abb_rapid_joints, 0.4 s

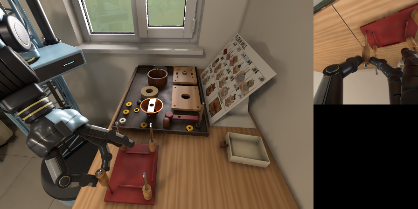R joints 35 27 25 131 -4 -9 -107, 685 -97 1000, 57 5 -82, -9 100 0, 17, tips 0 -20 176, 30 98 176, 0 19 178, -30 98 176. Torso joints 555. Camera 912 -141 1364, -46 60 -66, 81 59 -3
MoveAbsJ [35.5,27.3,25.4,130.6,-4.2,-8.6,-106.7], vmax, fine, tool0;
g_MoveTo 16.6;
Set_thumb [0.0,-20.4,175.5];
Set_index [30.3,98.0,175.6];
Set_middle [0.0,19.5,177.7];
Set_ring [-30.3,98.0,175.6];
Set_torso [554.9];

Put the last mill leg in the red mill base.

MoveAbsJ [34.9,28.4,24.5,130.7,-4.4,-10.0,-106.9], vmax, fine, tool0;
g_MoveTo 1.5;
Set_thumb [0.0,-9.5,171.5];
Set_index [30.3,97.9,175.6];
Set_middle [0.0,2.2,170.7];
